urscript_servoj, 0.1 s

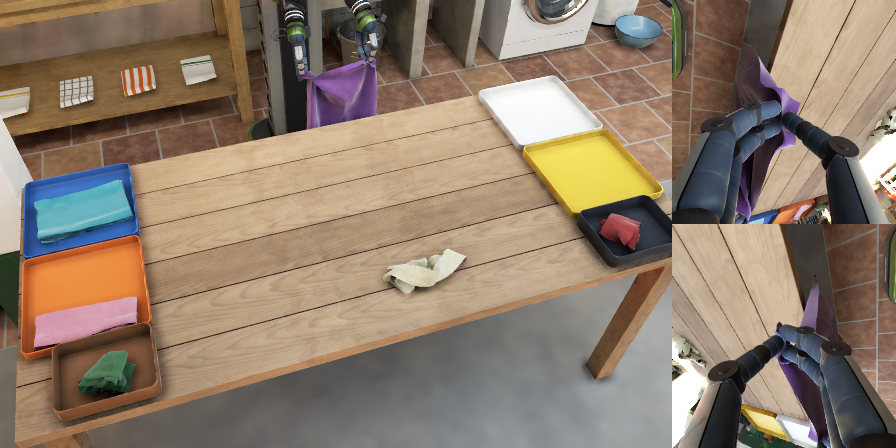R joints -22 -11 111 -39 -49 -130, 518 -119 212, 39 0 -92, -89 24 -38, 0, tips 0 -9 146, 12 4 148, -12 4 147. L joints -24 -10 111 -40 -52 -129, 519 114 212, 37 0 -93, 90 26 36, 0, tips 0 7 145, 12 -12 146, -12 -10 147. Torso joints 799. Base. Camera 2213 -543 1393, -64 20 -74, 31 95 0
servoj([-0.3924, -0.1891, 1.9430, -0.6801, -0.8619, -2.2619]) # right
rq_move(255) # right
set_thumb([0.000, -0.009, 0.146]) # right
set_index([0.012, 0.004, 0.148]) # right
set_middle([-0.012, 0.004, 0.147]) # right
servoj([-0.4110, -0.1680, 1.9327, -0.6897, -0.9096, -2.2435]) # left
rq_move(254) # left
set_thumb([0.000, 0.007, 0.145]) # left
set_index([0.012, -0.012, 0.146]) # left
set_middle([-0.012, -0.010, 0.147]) # left
set_torso([0.799])
set_base([0.000, 0.000, 0.0000])

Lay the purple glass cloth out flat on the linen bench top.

servoj([-0.3939, -0.1894, 1.9336, -0.6875, -0.8553, -2.2518]) # right
set_thumb([0.000, 0.002, 0.142]) # right
set_index([0.012, -0.005, 0.144]) # right
set_middle([-0.012, -0.003, 0.144]) # right
servoj([-0.4104, -0.1692, 1.9238, -0.6949, -0.9014, -2.2351]) # left
rq_move(255) # left
set_thumb([0.000, -0.001, 0.142]) # left
set_index([0.012, -0.008, 0.145]) # left
set_middle([-0.012, -0.002, 0.144]) # left
set_torso([0.774])
set_base([0.000, 0.000, 0.0001])
